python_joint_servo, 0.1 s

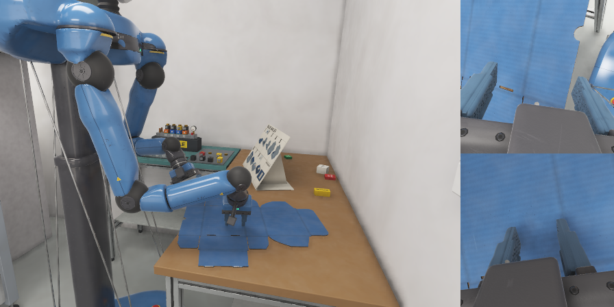R joints -7 8 99 30 -105 -79, 466 -58 33, -6 48 -88, 100 9 -2, 47. L joints -34 -39 140 3 -65 -55, 287 66 65, 48 -37 -80, -88 -12 -47, 94. Torso joints 707. Base. Camera 512 -944 507, -8 96 -25, 100 9 3
right.servo_j([-0.126, 0.143, 1.735, 0.525, -1.834, -1.379])
right.gripper.move(0.047)
left.servo_j([-0.586, -0.673, 2.450, 0.051, -1.131, -0.968])
left.gripper.move(0.094)
torso.move(0.707)
base.move(0.000, 0.000, 0.000)

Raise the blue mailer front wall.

right.servo_j([-0.132, 0.133, 1.730, 0.511, -1.818, -1.404])
left.servo_j([-0.570, -0.671, 2.377, 0.064, -1.069, -1.011])
